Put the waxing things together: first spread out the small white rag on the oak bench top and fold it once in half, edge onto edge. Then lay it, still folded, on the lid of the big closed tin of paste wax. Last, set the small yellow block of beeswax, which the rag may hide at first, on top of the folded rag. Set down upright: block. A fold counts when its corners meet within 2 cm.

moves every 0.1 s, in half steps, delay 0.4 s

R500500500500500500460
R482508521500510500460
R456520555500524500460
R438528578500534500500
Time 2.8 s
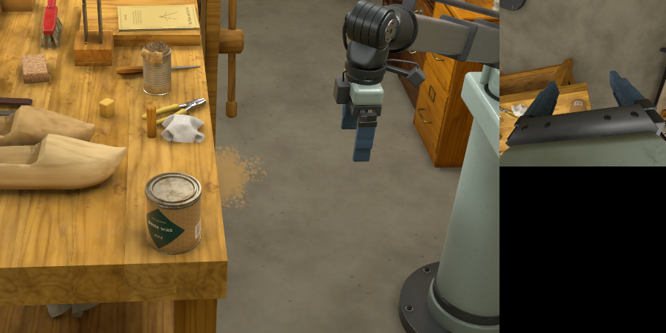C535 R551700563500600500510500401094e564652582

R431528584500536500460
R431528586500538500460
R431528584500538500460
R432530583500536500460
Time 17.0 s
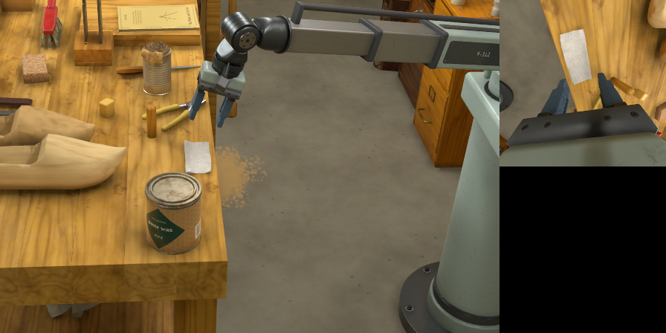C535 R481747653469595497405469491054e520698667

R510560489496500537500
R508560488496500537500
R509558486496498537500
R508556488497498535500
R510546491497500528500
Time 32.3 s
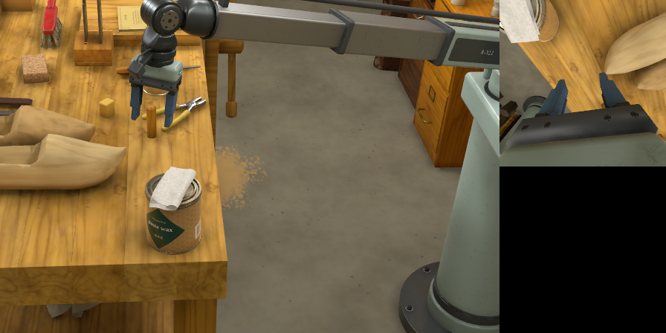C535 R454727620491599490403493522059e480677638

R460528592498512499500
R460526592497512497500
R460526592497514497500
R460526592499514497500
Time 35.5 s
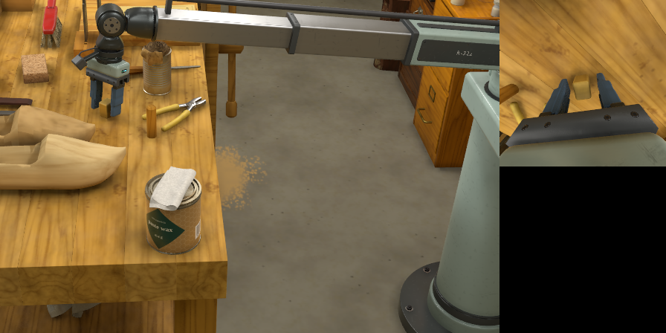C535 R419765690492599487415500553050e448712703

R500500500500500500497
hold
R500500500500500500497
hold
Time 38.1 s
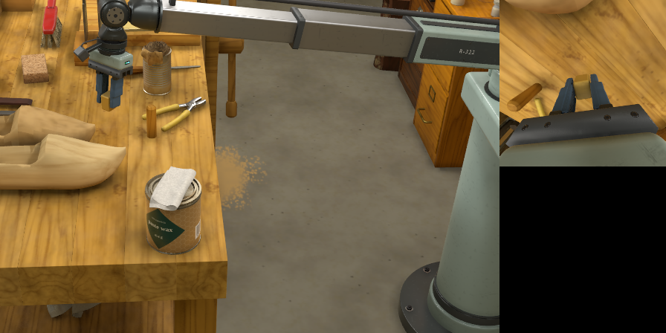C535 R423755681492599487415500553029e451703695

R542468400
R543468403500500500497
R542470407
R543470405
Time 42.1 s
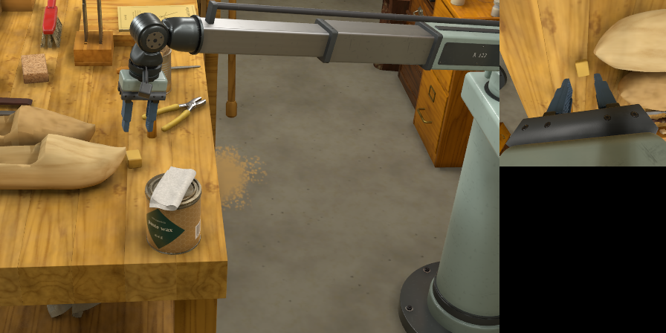C535 R444747640487599496406486469042e474695653

R494536498
R494532498
R496520499
hold
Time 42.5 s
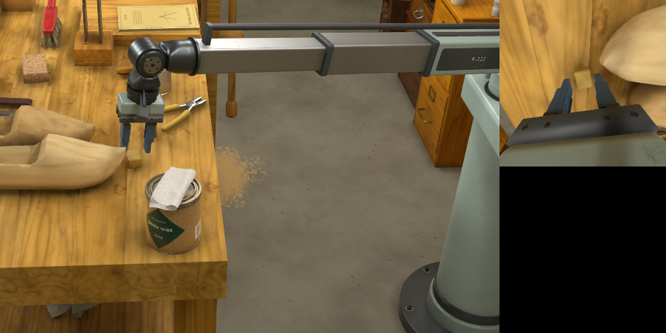C535 R443761640487599496406486469042e472707653

hold
R502500501500500500497
hold
hold
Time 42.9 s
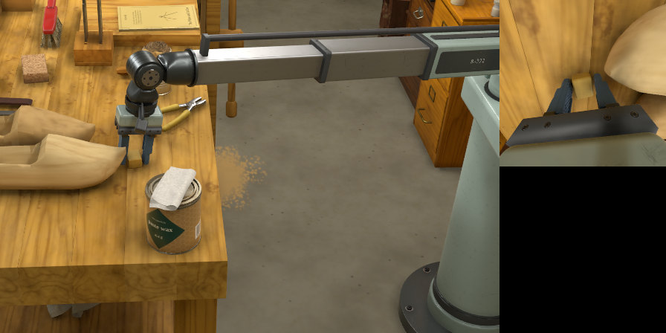C535 R442767639487599496406486469042e472713652

hold
hold
R500500500500500500497
hold
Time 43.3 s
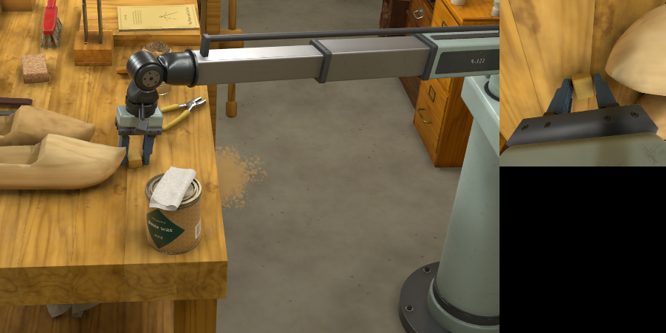C535 R442767639487599496406486469042e472713652

R500500500500500500497
hold
R500500500500500500497
hold
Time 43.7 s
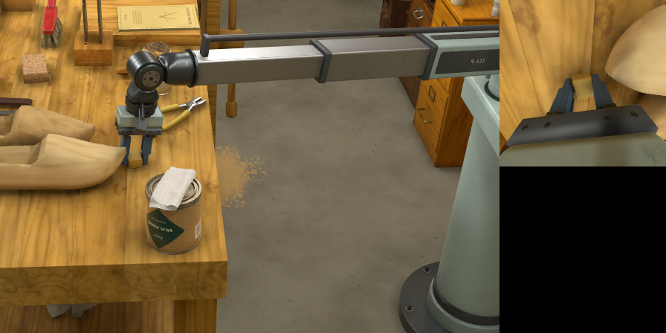C535 R442767639487599496406486469036e472713652

R500500500500500500497
R500500500500500500497
R500500500500500500497
hold
R500500500500500500497
hold
R502480501
R508444503
R511416504500500500497
R511406504500500500497
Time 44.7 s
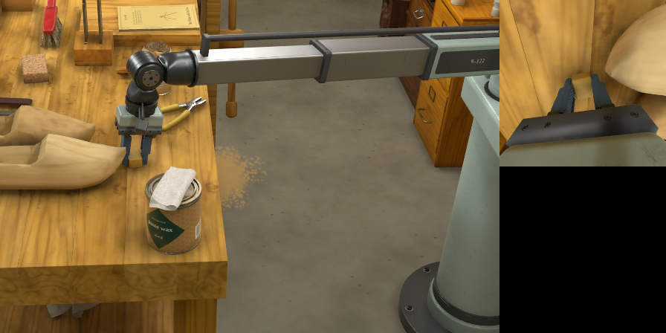C535 R442767639487599496406486470033e472713652

R509428503
R504466501500500500497
hold
R500500500
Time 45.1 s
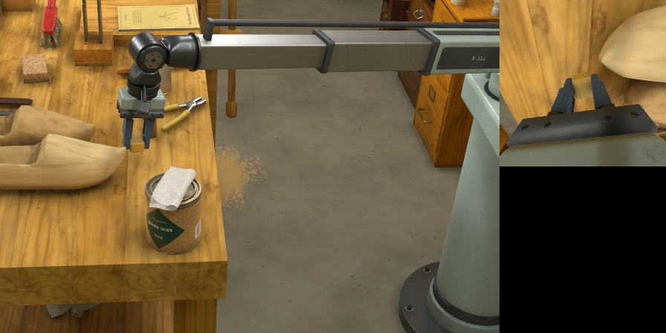C535 R443754640487599496406486470033e473704653

hold
R503494491492502499500
R508484475478504497500
R512476464468506495500
R513476462466506495500
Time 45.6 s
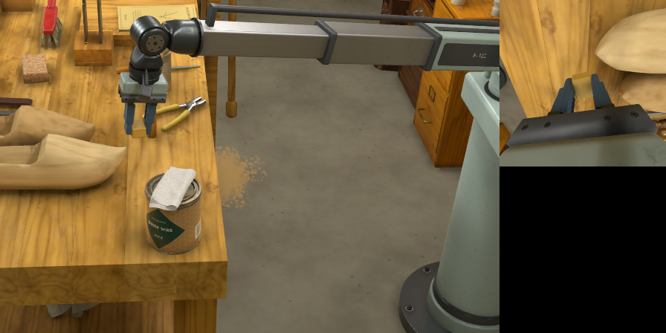C535 R444747640487599496406486470033e474695653

R513474462464506494500
R513474462464508494500
R513472460463508496500
R515472456463506496500
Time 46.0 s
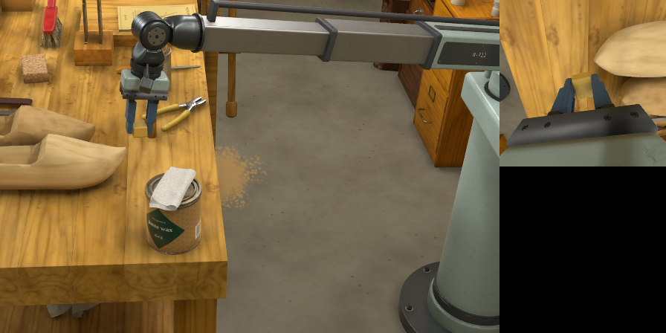C535 R446744636488598483405484474033e475693656

R517472455464506494500
R517476455466506495500
R522480455466508495500
R524482455463508496500
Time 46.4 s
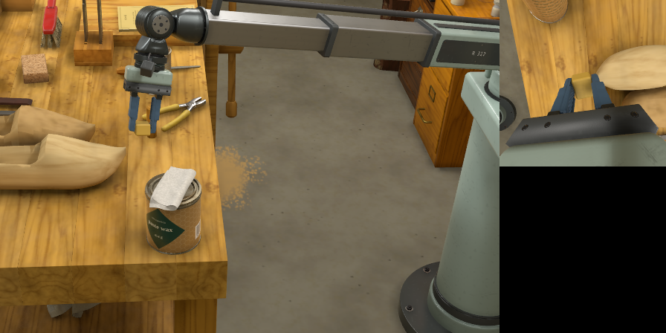C535 R449739627490590458403482484033e477692661

R526484454463506496500
R527484450464506494500
R531486447464506494500
R532486448465506497500
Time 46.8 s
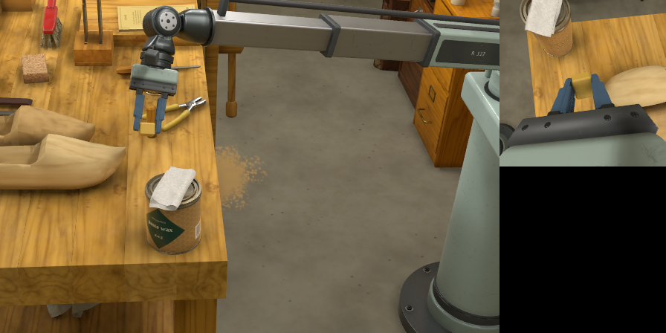C535 R452733617490577437402482494033e480694664

R536488444465508497500
R536486443466508495500
R536486444464506494500
R531488451463506496500
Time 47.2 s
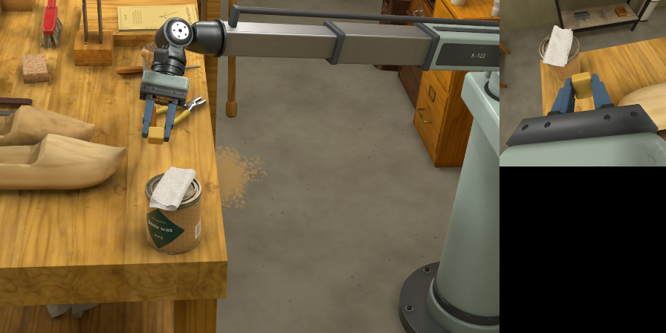C535 R458730607489558419401486503033e487701663

R527490452466506495500
R520492448470506496500
R508500439472506497500
R496506431473506497500
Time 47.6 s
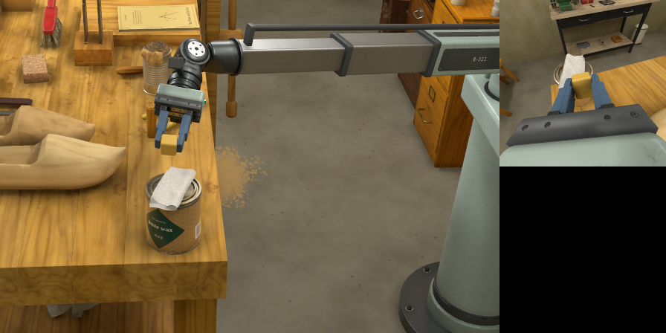C535 R466727595486535408401491511033e496710659

R492506442480504497500
R493504470490502499500
hold
hold
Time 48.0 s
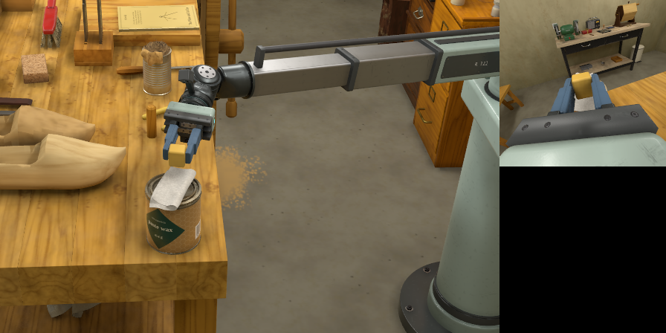C535 R470726583482513402402497517033e502721651

R502500501
hold
R500502500
R500512500
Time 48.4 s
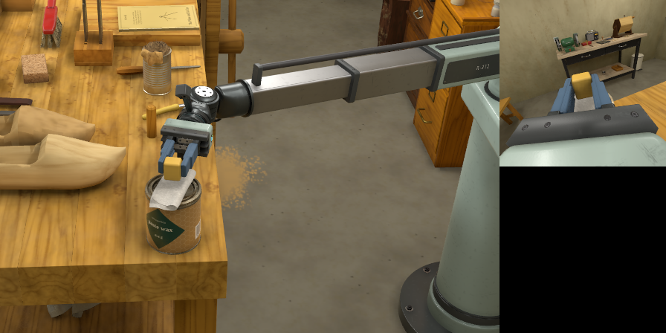C535 R469726575481504402402500519033e501726645

R500522500
R500526500
R500524500
R500516500
hold
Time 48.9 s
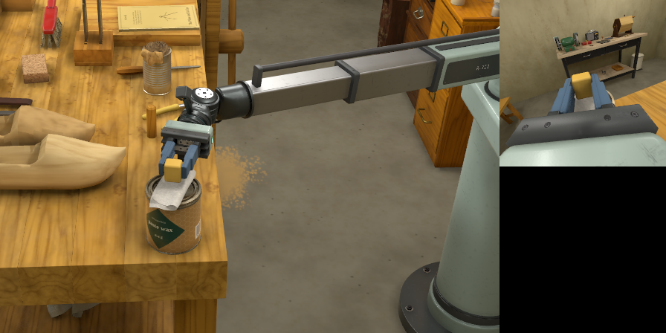C535 R469728576481505402402500519033e501727645

R500502500500500500497
R500502500500500500497
hold
hold
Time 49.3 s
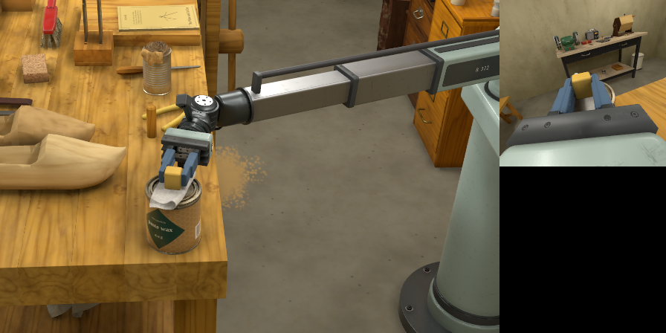C535 R469732576481504402402500519033e501731645

R500502500500500500497
hold
hold
R500502500501500498513
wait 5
R501490503
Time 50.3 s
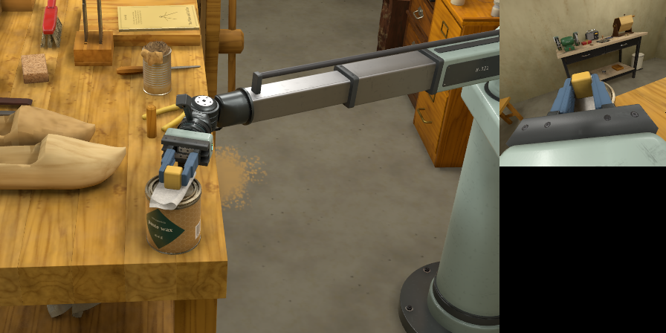C535 R469732576481504402402500519038e501731645

R502472507
R502458513502500501540
R502454518502500501540
R504458518509500499540
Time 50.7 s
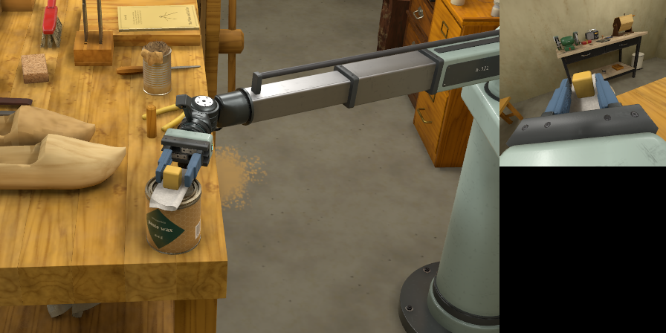C535 R469732576481504402402500519046e501731645

R504472518520500496540
R504476520529500495538
R504474525534500494500
R506472527534500493500
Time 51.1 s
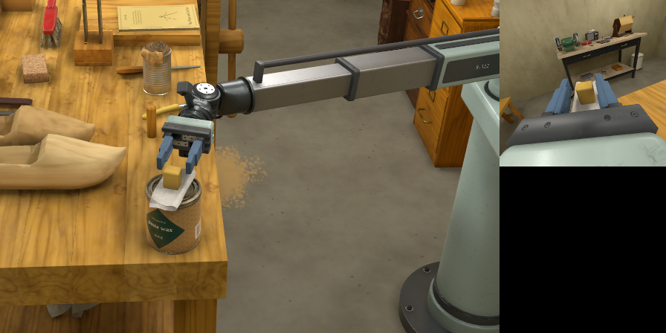C535 R469725578481505402402500519046e502724647

R505472529534500493500
R503470528534500493500
R504470527534500494500
R505476523527500496500
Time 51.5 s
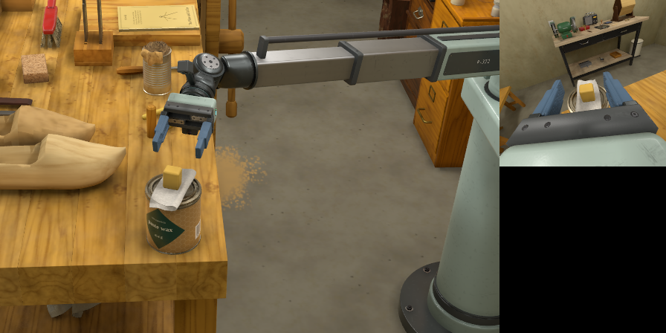C535 R470719582481524405402500519077e503709650

hold
R499500502503500499500
hold
hold
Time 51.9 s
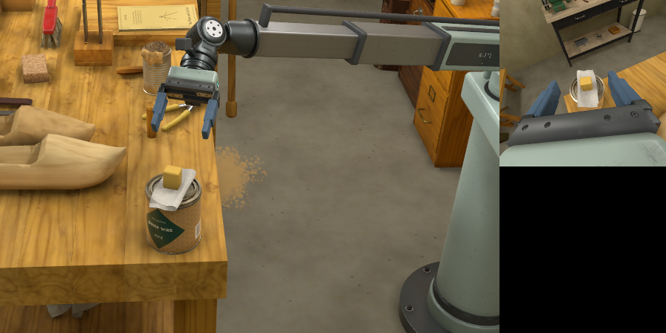C535 R471712589483548414402500519088e502691650

R497516546513506494460
R493534590523514487460
R492540611529518484460
R491540607530518485500
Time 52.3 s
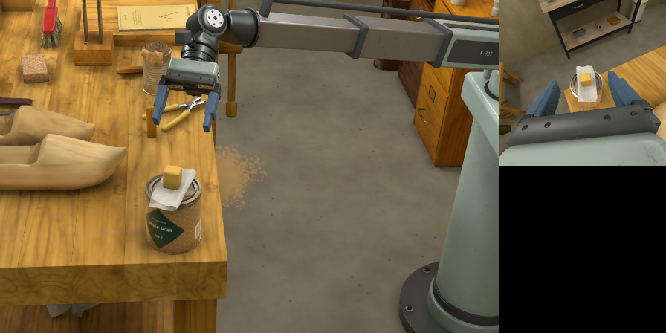C535 R472711590483553417402500519088e502687650

R493538609530516485500
R493540607530516485460
R492538605530518485460
R493538601530518485460
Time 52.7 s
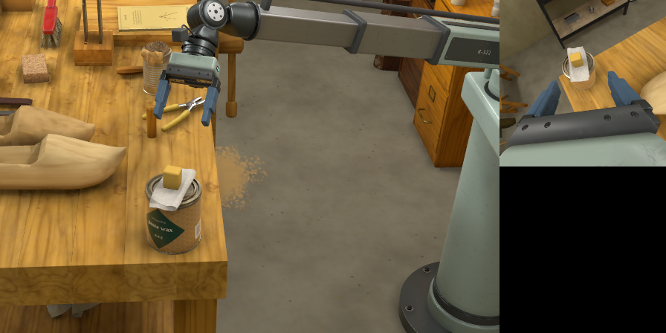C535 R471717605482565426404504528088e502686659

R493536595529518484460
R496538587529518484460
R496540581528516486500
R495544583528514486500
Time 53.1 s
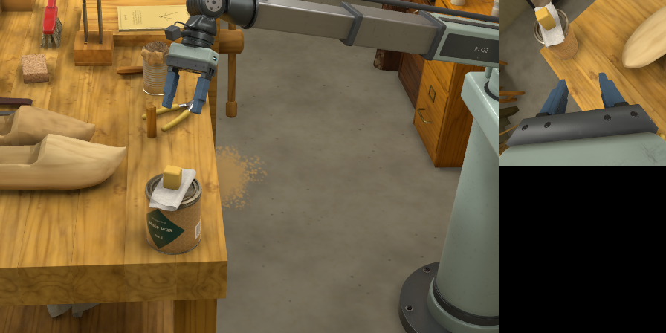C535 R469725629482582445409507541053e501685670

R495550583525514487500
R496560581523514489500
R498568573523512489500
R499574571523514487500
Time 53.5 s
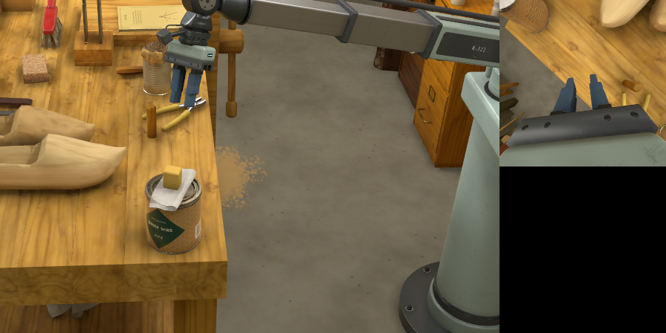C535 R468734648486593465416507554023e498687677

R498574569525514487500
R498574563525514487500
R500562538515510492500
R499554515
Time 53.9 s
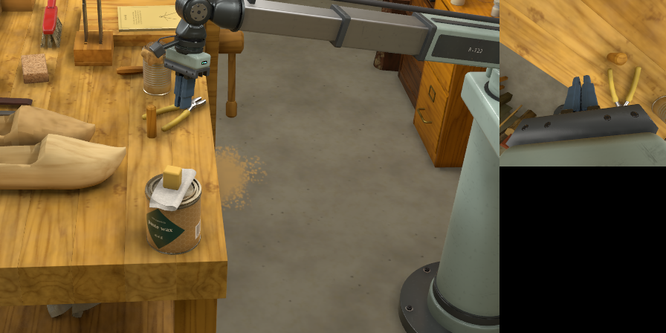C535 R467746666492598483423504563006e495695684

R494538504
R485528506
R480514510
R475504513
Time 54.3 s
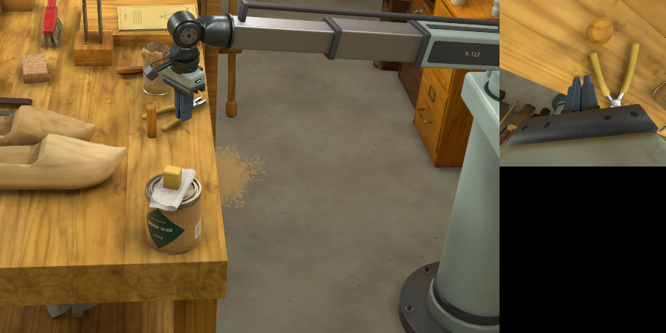C535 R467762678500600499429500571006e491708686

R475500513
R477500511
R485500506
hold
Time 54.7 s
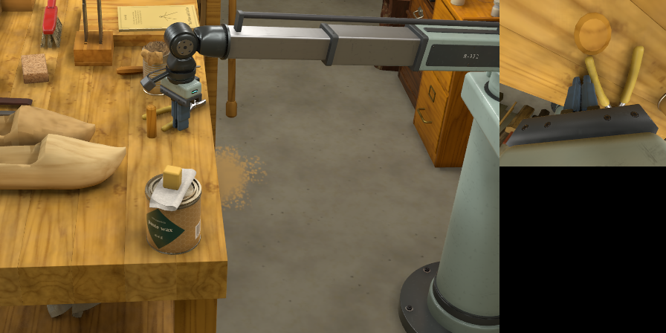C535 R465768679500600500430500571006e488714688

hold
hold
R505480497
R508460494500500500540
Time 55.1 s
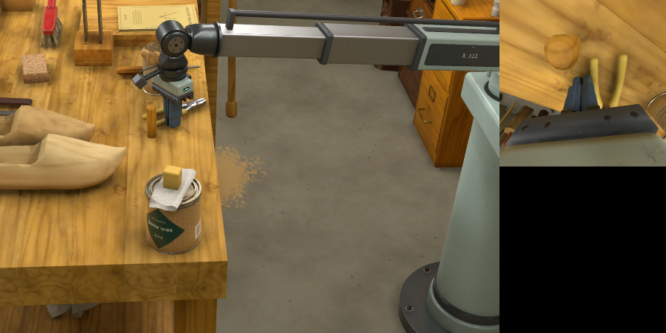C535 R460768682500600500430500571006e484714690

R512442496500500500540
R514430496501500498540
R516420497500500500540
R518416496500500500540
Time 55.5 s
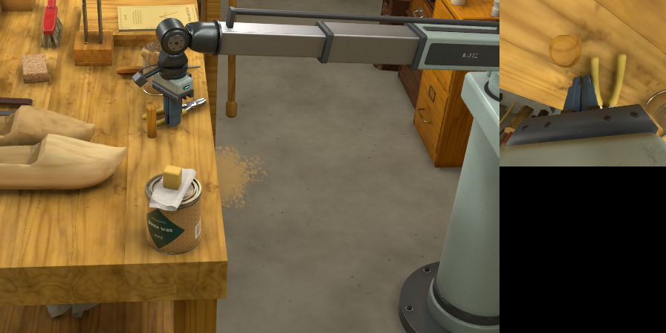C535 R461765681499600500430500571006e484713689

R518414496500500500540
R516420497500500500540
R511448499500500500538
hold
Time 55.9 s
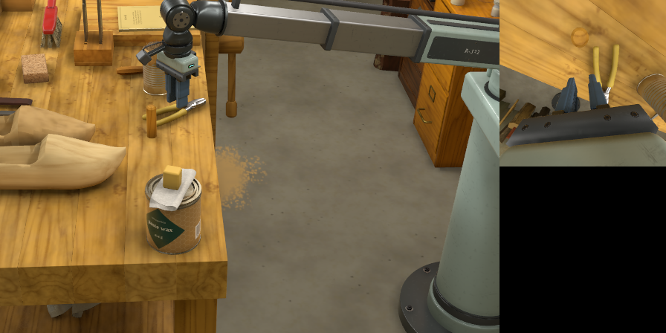C535 R464750681499600500430500571028e487700689

hold
hold
hold
hold
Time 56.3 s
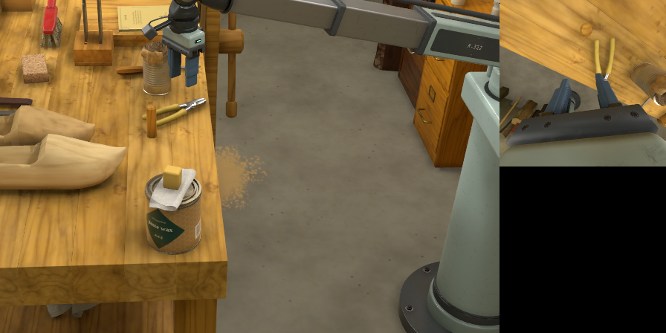C535 R467736680499600500429500571046e490685688

hold
hold
hold
hold
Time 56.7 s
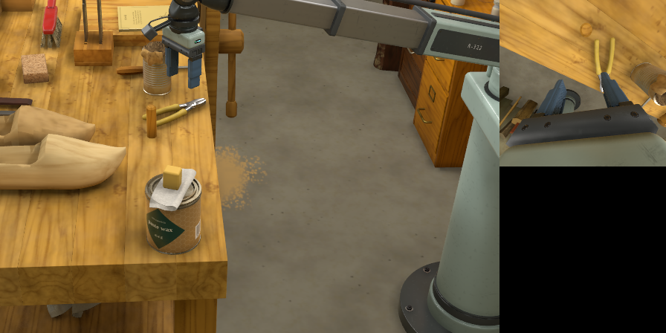C535 R467736680500600500429500571069e490685688

hold
hold
hold
hold
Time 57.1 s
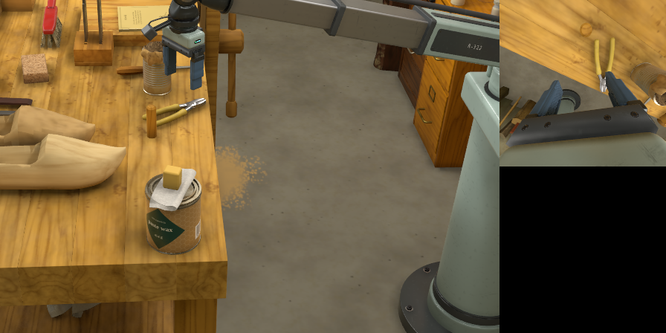C535 R467736680500600500429500571080e490686688

hold
hold
hold
hold
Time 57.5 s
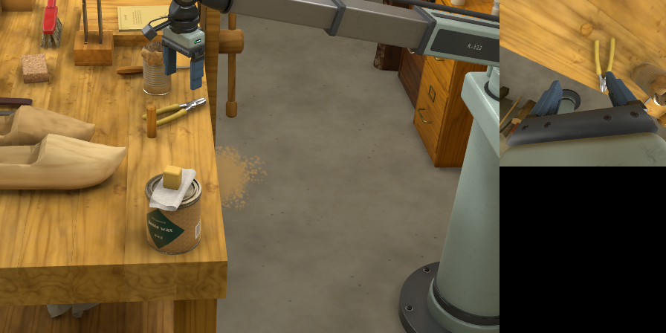C535 R467736680500600500429500571080e490686688

done
